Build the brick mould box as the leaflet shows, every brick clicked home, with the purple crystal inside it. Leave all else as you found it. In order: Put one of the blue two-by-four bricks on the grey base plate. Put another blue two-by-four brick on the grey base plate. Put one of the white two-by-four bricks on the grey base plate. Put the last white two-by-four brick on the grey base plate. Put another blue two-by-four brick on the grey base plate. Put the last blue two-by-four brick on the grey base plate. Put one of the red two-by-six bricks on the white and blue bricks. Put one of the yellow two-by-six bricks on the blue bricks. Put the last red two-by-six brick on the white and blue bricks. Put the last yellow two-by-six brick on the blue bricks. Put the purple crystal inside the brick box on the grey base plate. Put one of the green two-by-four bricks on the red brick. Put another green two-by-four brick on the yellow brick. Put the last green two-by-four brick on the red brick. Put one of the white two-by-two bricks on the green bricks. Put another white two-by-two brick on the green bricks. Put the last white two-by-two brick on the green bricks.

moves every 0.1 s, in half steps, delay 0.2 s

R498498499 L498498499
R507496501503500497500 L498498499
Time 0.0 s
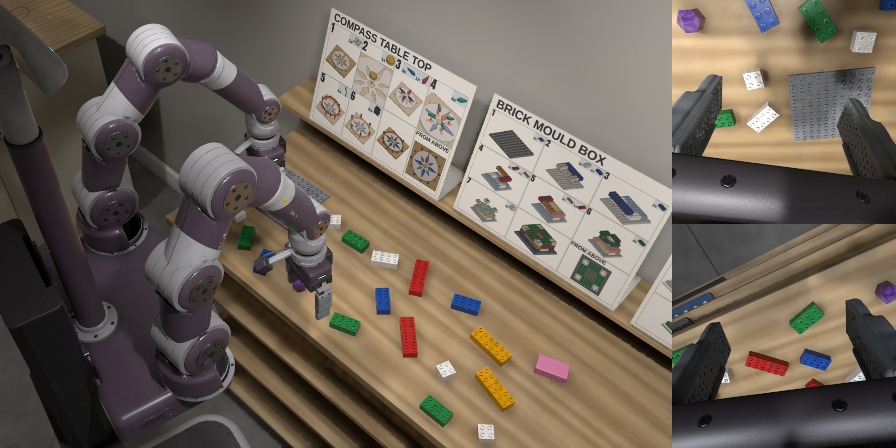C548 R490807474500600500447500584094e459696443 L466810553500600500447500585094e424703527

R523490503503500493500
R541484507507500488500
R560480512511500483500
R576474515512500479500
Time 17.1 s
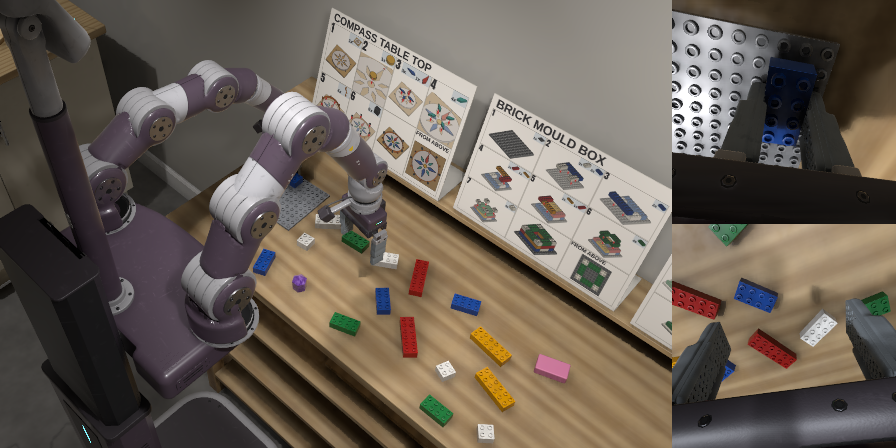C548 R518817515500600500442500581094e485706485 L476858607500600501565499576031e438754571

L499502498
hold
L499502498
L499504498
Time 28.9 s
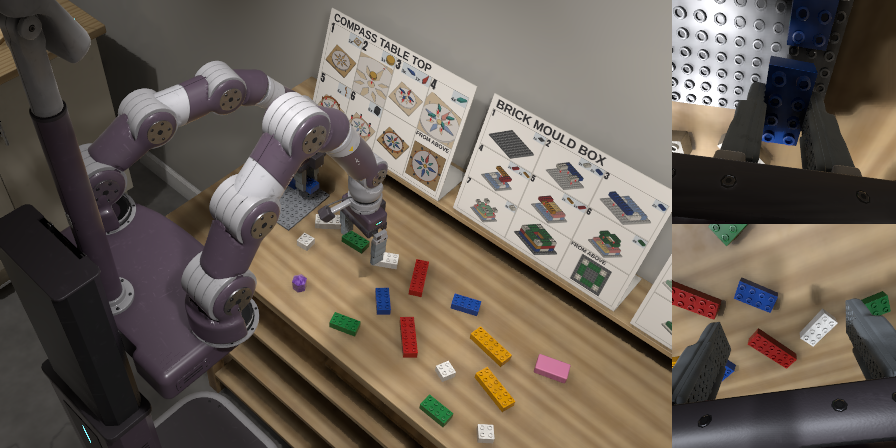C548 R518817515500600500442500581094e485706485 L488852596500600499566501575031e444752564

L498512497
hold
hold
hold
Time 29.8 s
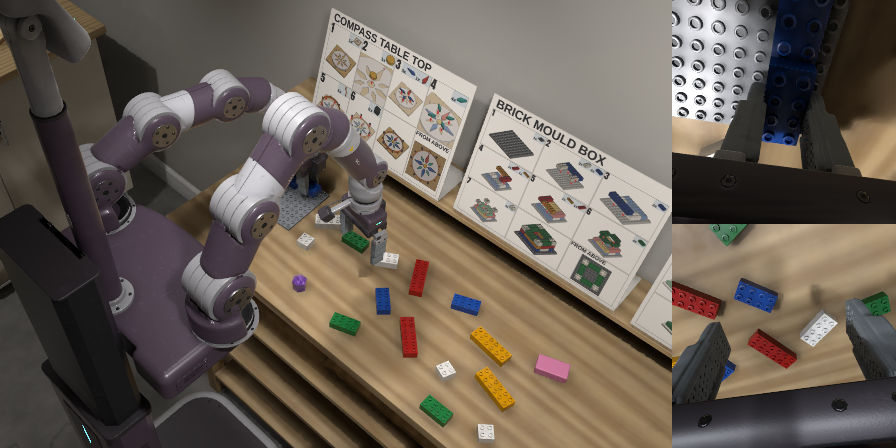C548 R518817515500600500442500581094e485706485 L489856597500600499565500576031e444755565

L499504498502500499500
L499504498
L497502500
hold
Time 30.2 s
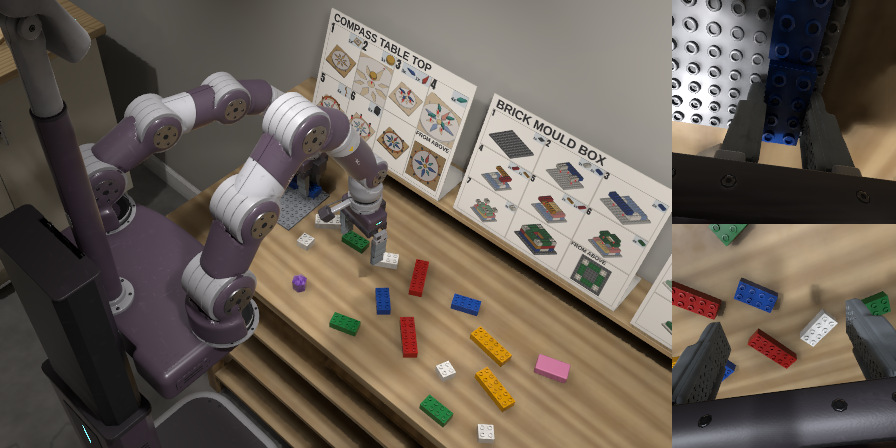C548 R518817515500600500442500581094e485706485 L489858597500600500565500576031e445757565

hold
hold
L498502497
L498506497
L496510498500498500500
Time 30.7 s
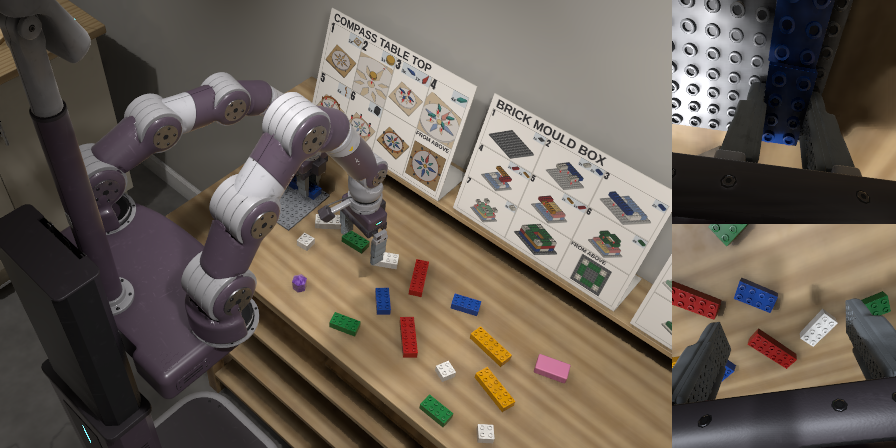C548 R518817515500600500442500581094e485706485 L489858597500600500565500576031e445757565

L497514500
L497518500
L497520500
hold
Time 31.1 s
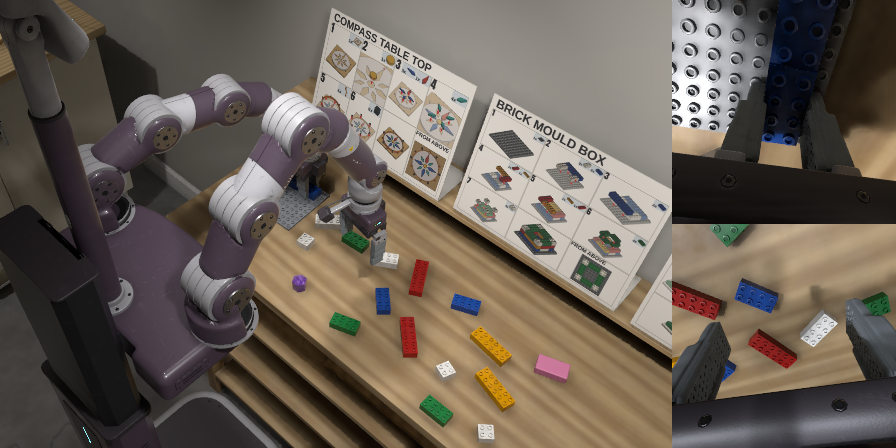C548 R518817515500600500442500581094e485706485 L489859597500600501565500576031e445758565

L497522500
L497520500
hold
L496520498
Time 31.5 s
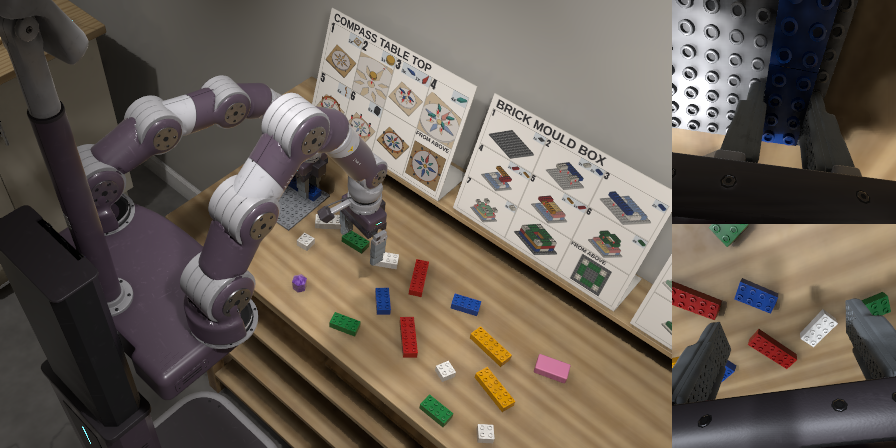C548 R518817515500600500442500581094e485706485 L489860597500600500565500576031e445759565

hold
hold
L497502500500500500500
hold
L496502498
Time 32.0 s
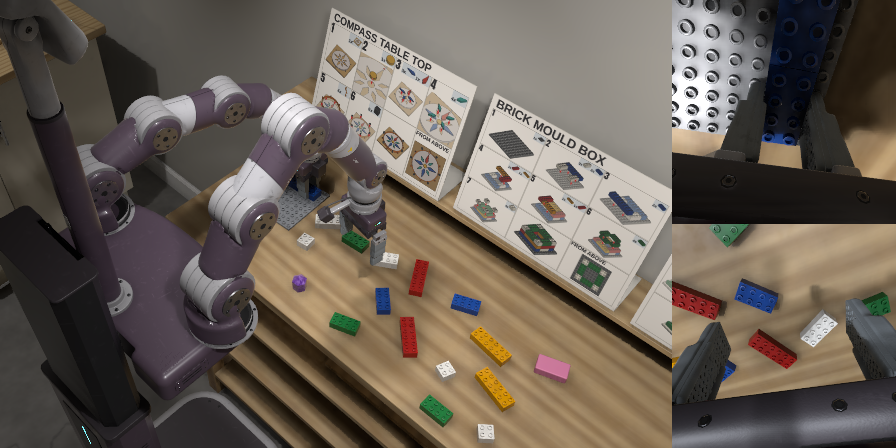C548 R518817515500600500442500581094e485706485 L489860597500600501565500576031e445759565

hold
hold
hold
hold
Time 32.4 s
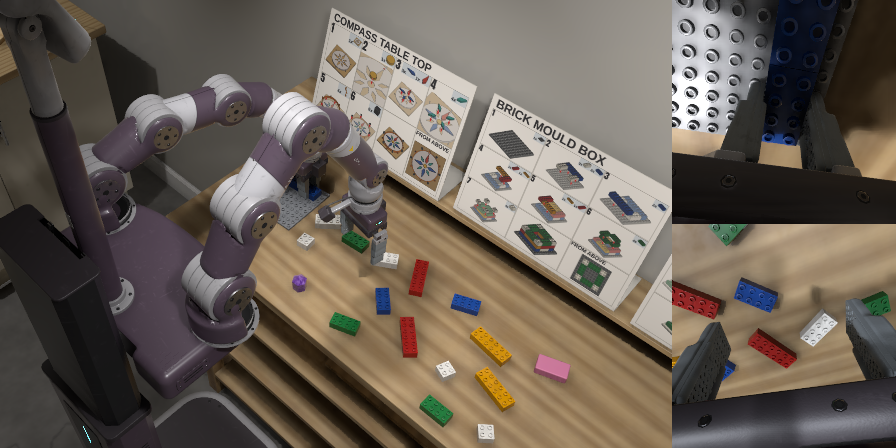C548 R519817515500600500442500581094e485706485 L489860597500600501565500576031e445758565

L497502500500500500517
hold
hold
hold
hold
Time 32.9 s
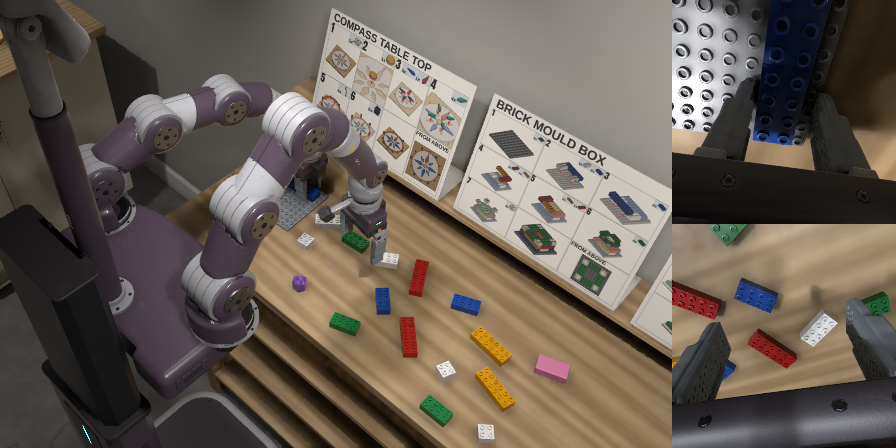C548 R518817515500600500442500581094e485706485 L489860597500600500565500576048e445758565

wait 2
L496494498
L496482498
L499468498
L500460497500498500500
L505460486500494500500
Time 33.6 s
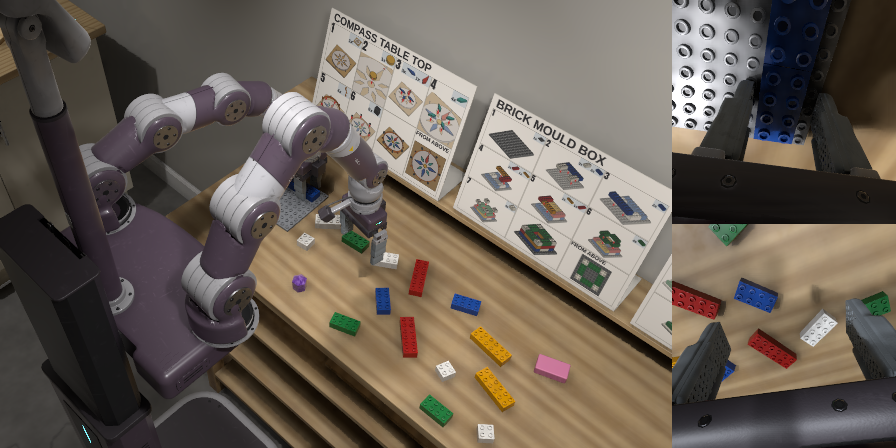C548 R518817515500600500442500581094e485706485 L488858597500600500565500576048e445755564

L512464473500488500500
L518476464500478500500
L520490457498468501500
L522496453500464500500
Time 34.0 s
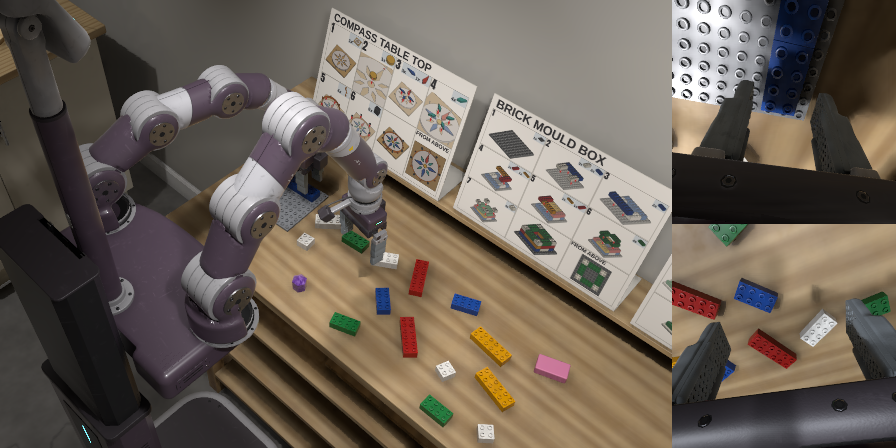C548 R518817515500600500442500581094e485706485 L490851594500600501561499579048e445751562

L520498454500464500500
L520498454499464498500
L520498454499464498500
L522498456500464500500
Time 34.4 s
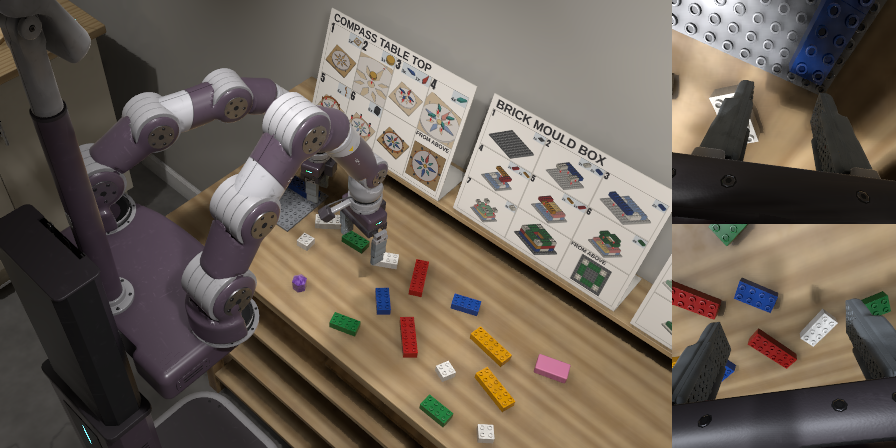C548 R519817515500600500442500581094e485706485 L495849585499600501540500592048e448749557

L522498456500466500500
L518504461499474498500
L513508470499482498500
L505514484
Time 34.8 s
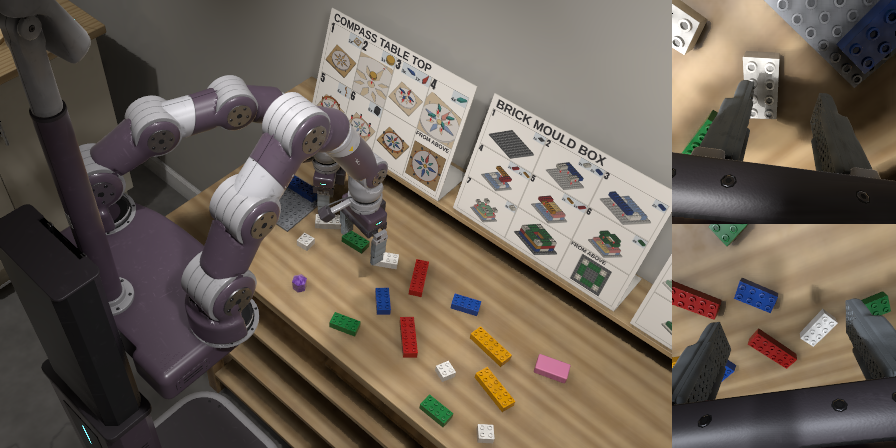C548 R518817515500600500442500581094e485706485 L500849575499600501514499599048e450749551

L501514494
hold
L497502500
hold
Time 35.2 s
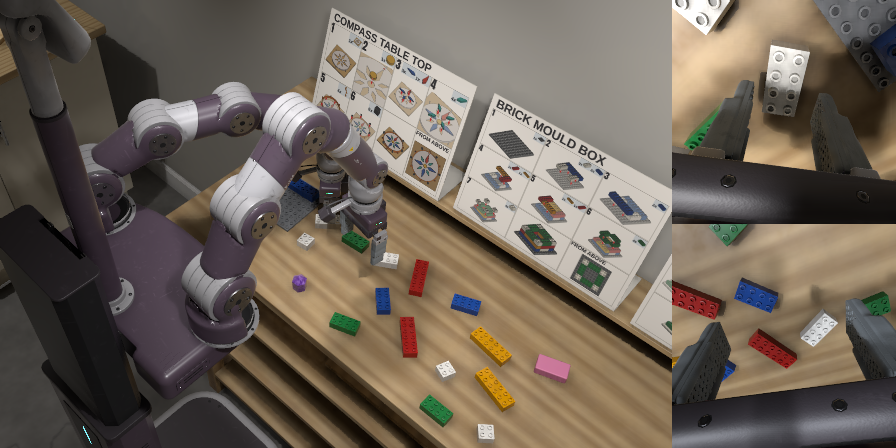C548 R519817515500600500442500581094e485706485 L502852571500600500506500600048e452752549

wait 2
L497498500500498500500
L497500500
L496506498
L496514498
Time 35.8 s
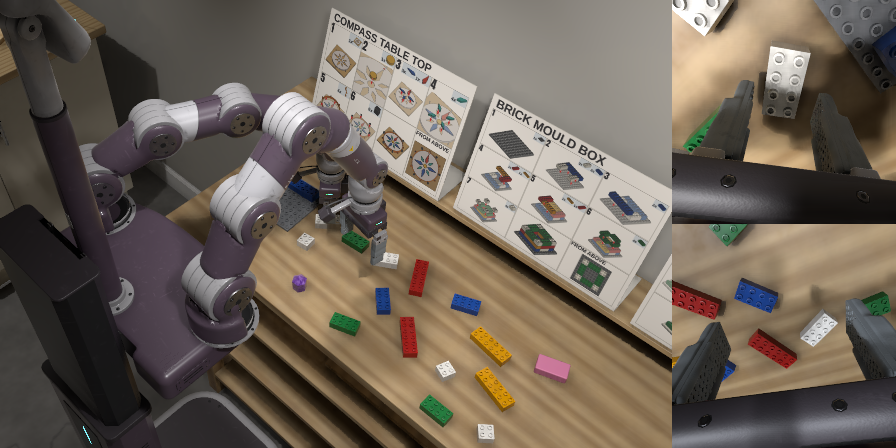C548 R519817515500600500442500581094e485706485 L502853571500600500506500600048e452752549

L496522498
L496524498500498500500
L496524498
L497520500
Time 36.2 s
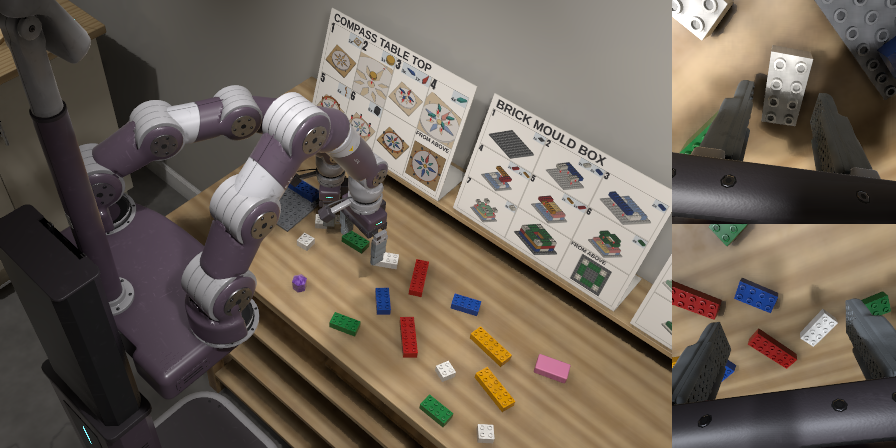C548 R518817515500600500442500581094e485706485 L502856571500600500505500600048e453754550

L497516500
L499508498
hold
hold
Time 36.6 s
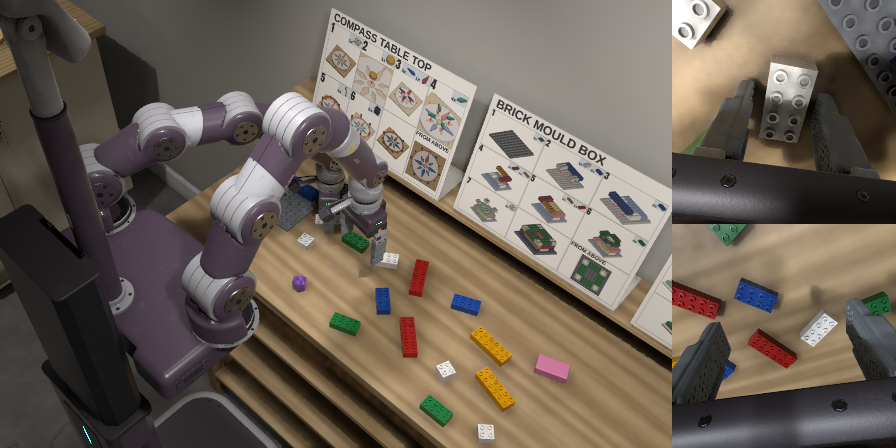C548 R519817515500600500442500581094e485706485 L502861571499600500504500600048e453758550

hold
hold
hold
L496498501
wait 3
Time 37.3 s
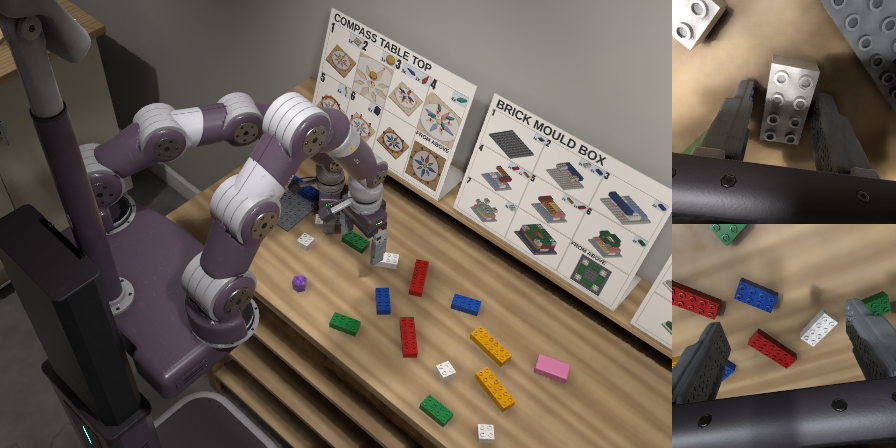C548 R519817515500600500442500581094e485706485 L502861571500600500504500600048e453758550

L497498500500500500460
L497498500500500500460
L497498500500500500464
hold
hold
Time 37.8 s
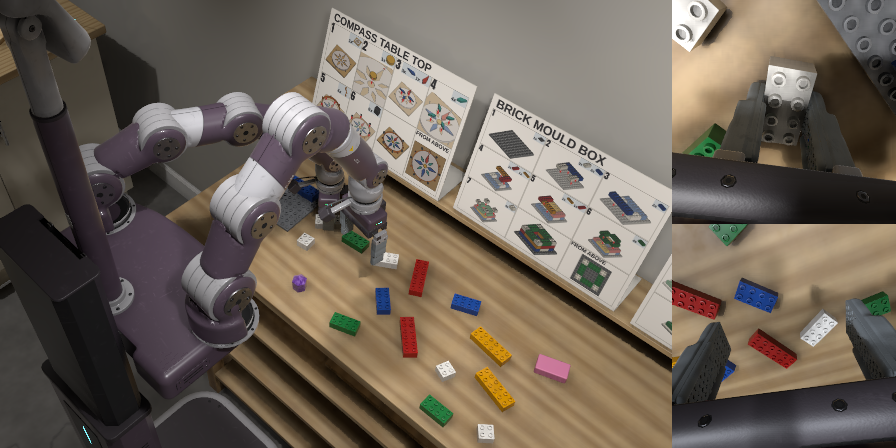C548 R519817515500600500442500581094e485706485 L502861571499600500504500600031e453758550

hold
L497486500
L497474500499498498500
L496460501499492498500
L489452506500484500500
L475456519500474500500
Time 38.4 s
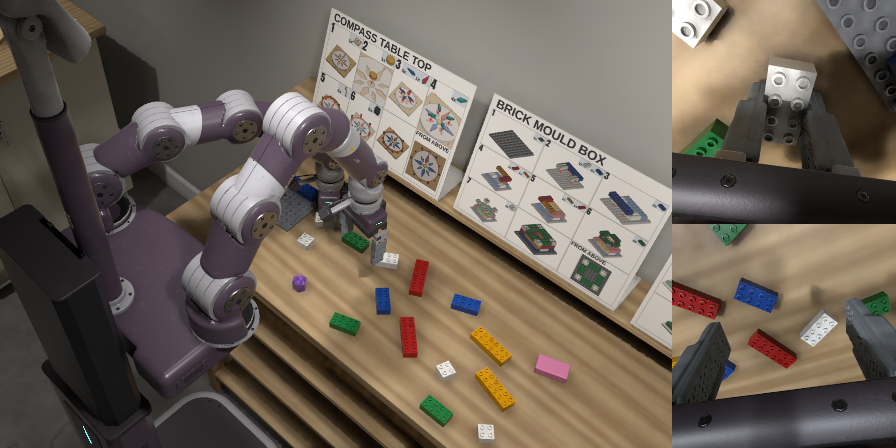C548 R519817515500600500442500581094e485706485 L502859571500600500504500600031e453756550

L460468533500468500500
L449482542498466501500
L446492544500466503500
L446496544501466502500
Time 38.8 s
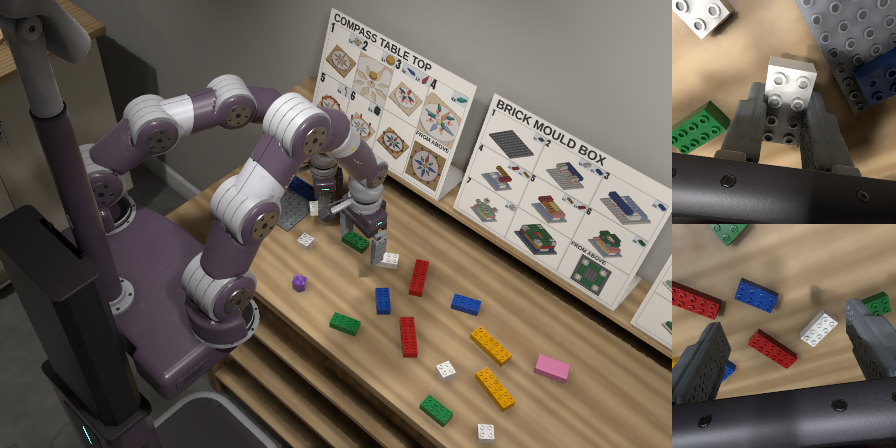C548 R519817515500600500442500581094e485706485 L497850575501600500486500599031e449747552

L447496543500466500500
L447496543500466500500
L447496543500464500500
L446496541501464502500
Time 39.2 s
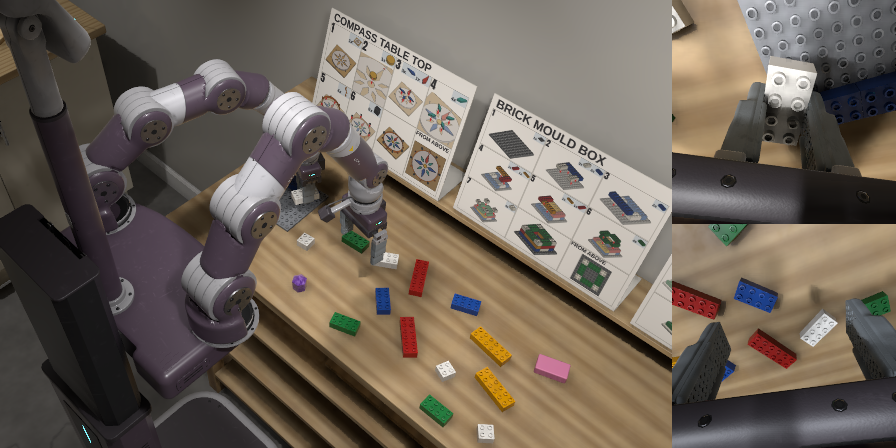C548 R518817515500600500442500581094e485706485 L486849584501600499462501592031e443743558

L446496541501466502500
L449496542500466500500
L452498542500468500500
L458506537500476500500
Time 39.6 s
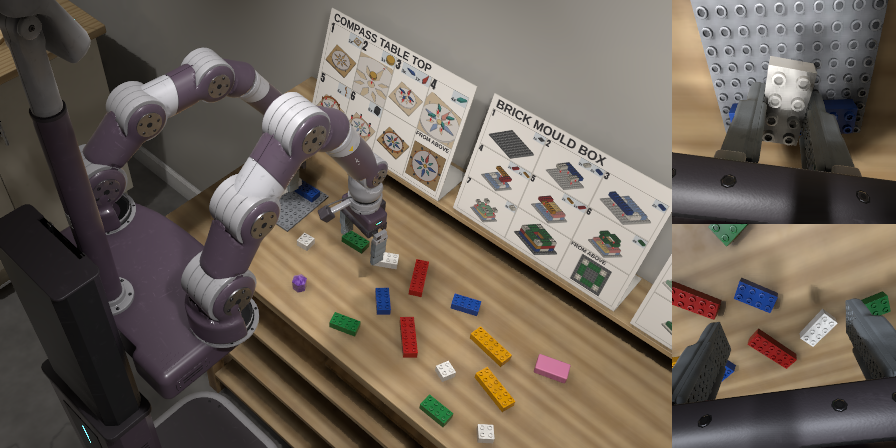C548 R518817515500600500442500581094e485706485 L474849593500600500439500579031e437740563

L468514527501484502500
L481518515
L495516504502498499500
L499510498
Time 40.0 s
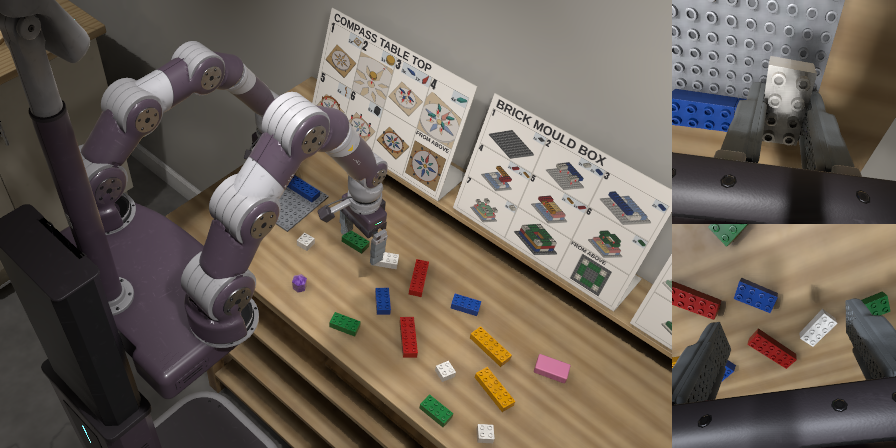C548 R518817515500600500442500581094e485706485 L466850601500600499425501566031e432741569

L498502497500500500500
hold
L499498498
hold
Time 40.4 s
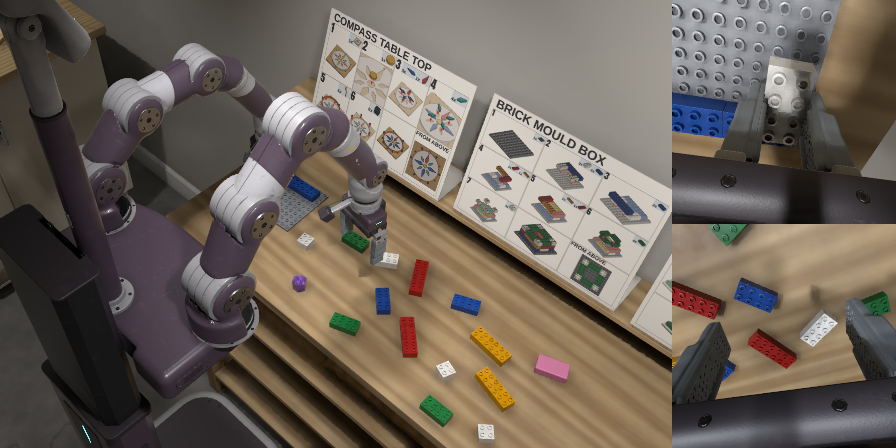C548 R518817515500600500442500581094e485706485 L465853602501600500425501566031e432742569

hold
L500498497
hold
hold
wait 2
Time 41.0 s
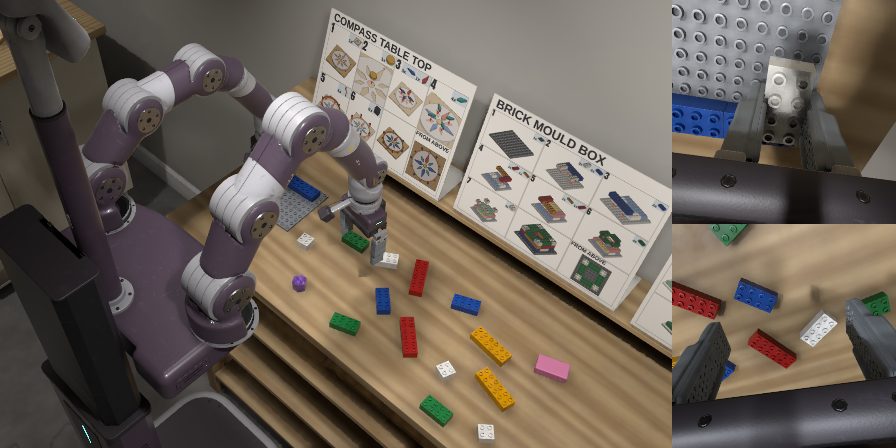C548 R518817515500600500442500581094e485706485 L465853601500600500425500566031e433743569

L498500494
L497502492
L497502492498500501500
L498504494
L498506497
L496508498
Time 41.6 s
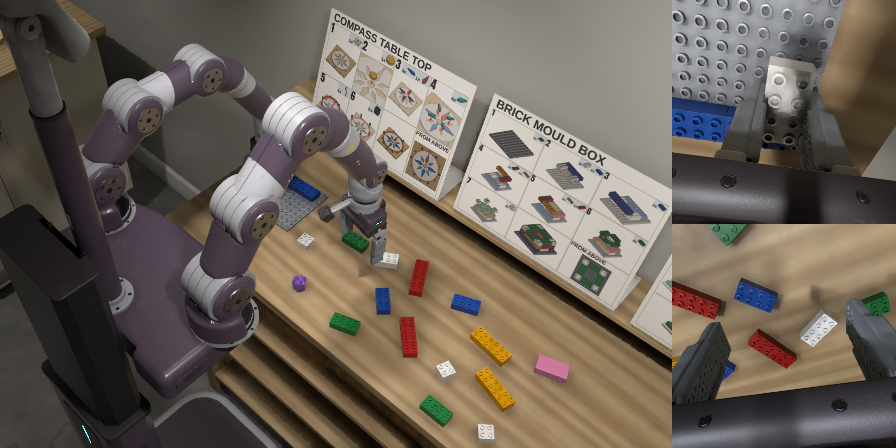C548 R518817515500600500442500581094e485706485 L465854600500600499425501566031e433743569

L497508500
L499510498
L500510497
L502508499
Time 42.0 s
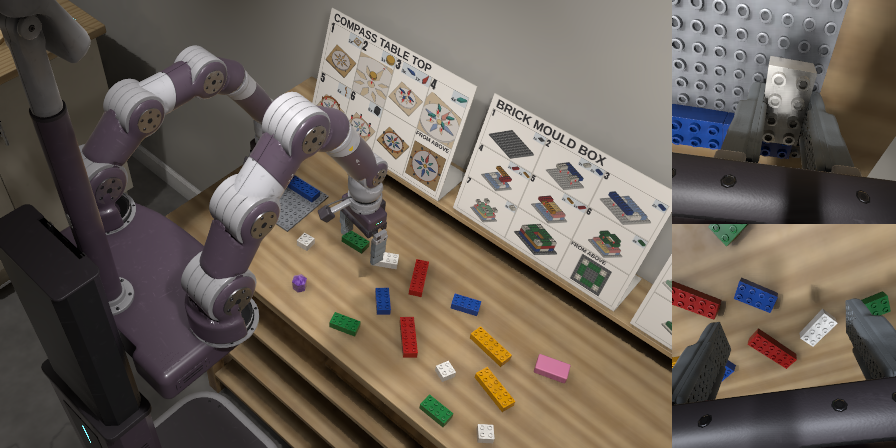C548 R518817515500600500442500581094e485706485 L465856600500600499425501566031e433744570

L500506500
hold
L499500498
hold
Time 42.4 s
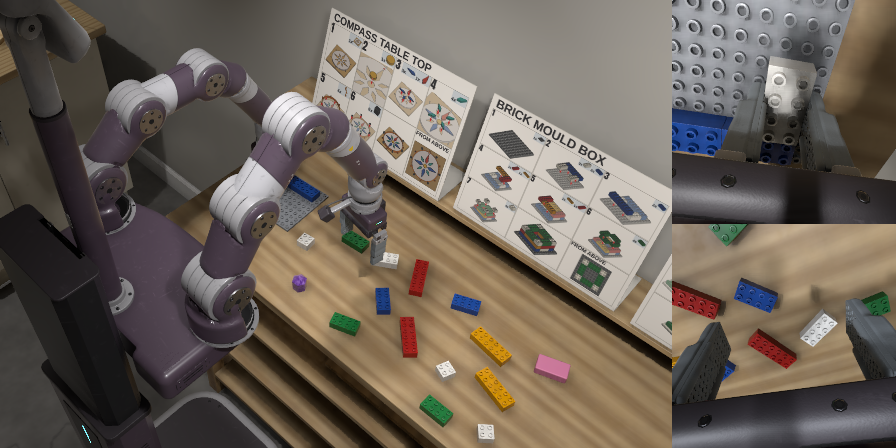C548 R518817515500600500442500581094e485706485 L465858600500600499425501566031e434746570

hold
L497500500
L497504500
L497510500
L497512500
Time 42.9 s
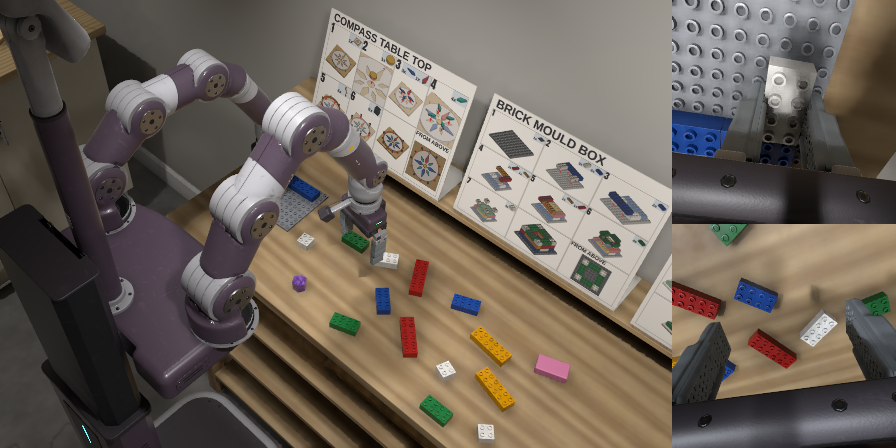C548 R518817515500600500442500581094e485706485 L465858600500600499425501566031e434746570

L496516498
L496518498
L496520498
hold
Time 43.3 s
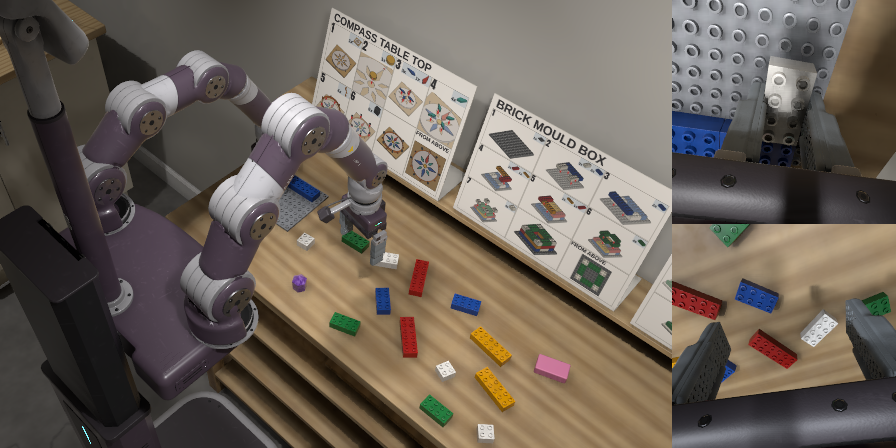C548 R518817515500600500442500581094e485706485 L465859600500600500424500566031e434747570

L496522498
hold
L496520498
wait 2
L497502500500500500500
L496504498
L496502498
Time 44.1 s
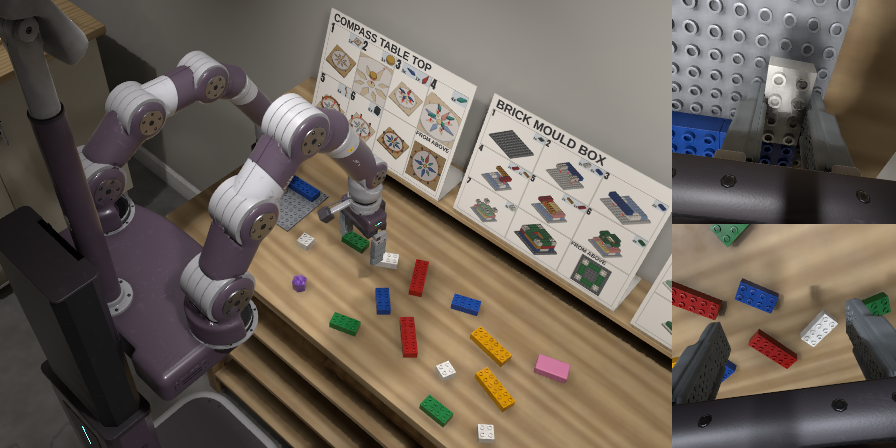C548 R518817515500600500442500581094e485706485 L465859600500600500424500566031e434747570

L495498496
hold
hold
L499498498
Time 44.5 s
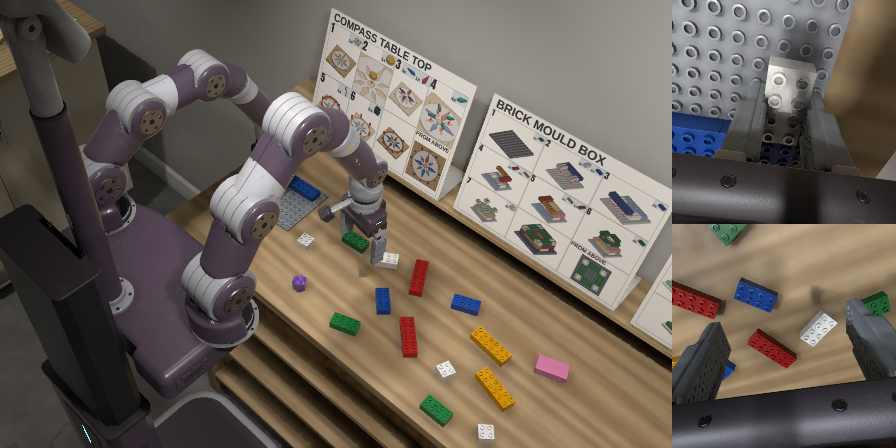C548 R518817515500600500442500581094e485706485 L465859600500600500424500566031e434746570

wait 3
L500498500499498498500
hold
L497498500500500500500
hold
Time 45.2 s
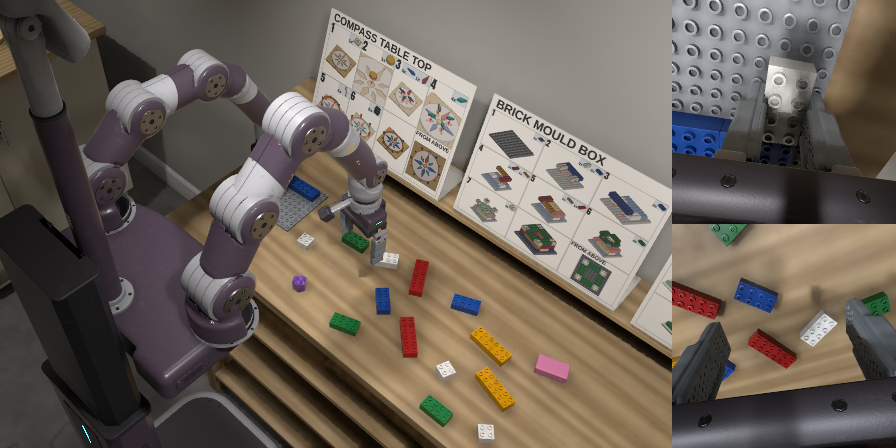C548 R518817515500600500442500581094e485706485 L465859600500600499424501565031e434746570

L497500500
L499502498
L499502498
hold
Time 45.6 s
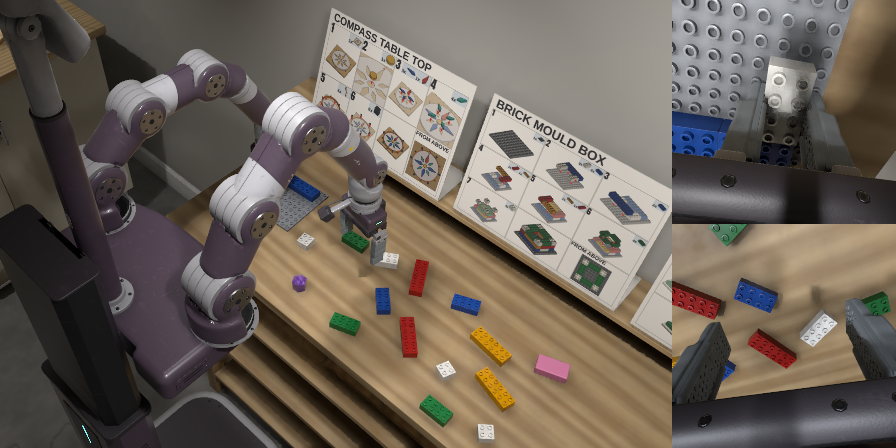C548 R518817515500600500442500581094e485706485 L465859600500600499424500565031e434747570

hold
L499504498
L499510498
L499514498
L499518498
hold
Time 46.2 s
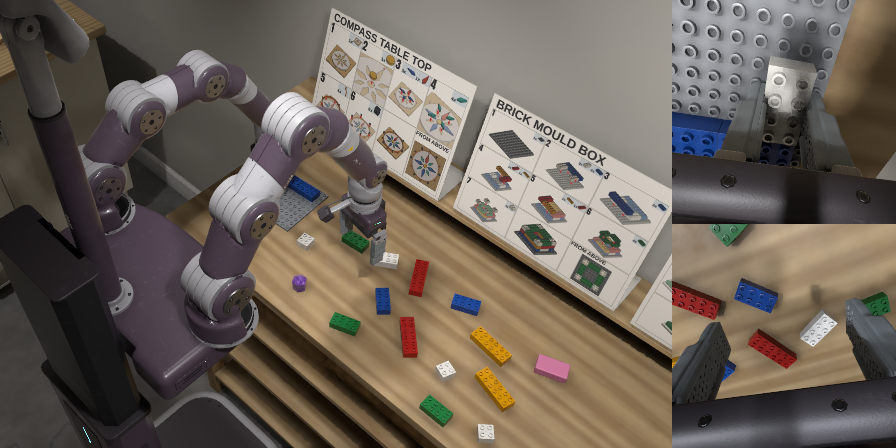C548 R518817515500600500442500581094e485706485 L465859600500600500424500565031e434747570

L499518498
L499516498
L499518498
hold
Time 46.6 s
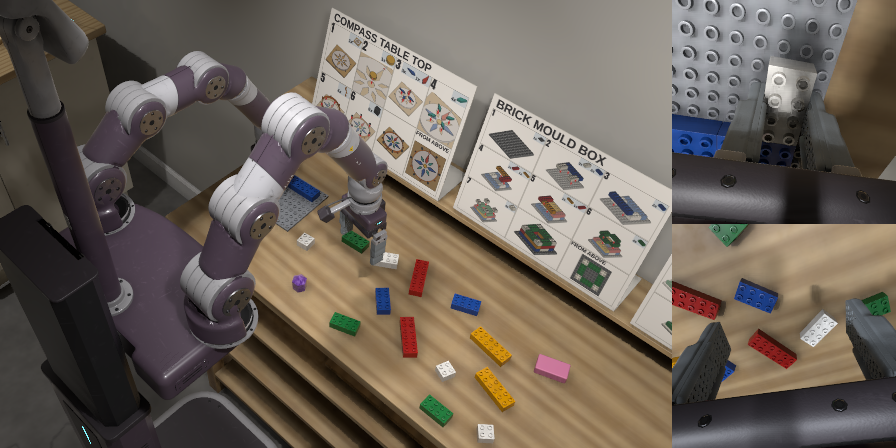C548 R518817515500600500442500581094e485706485 L465860600500600500424500565031e434748570

hold
L500500500
L499500498
hold
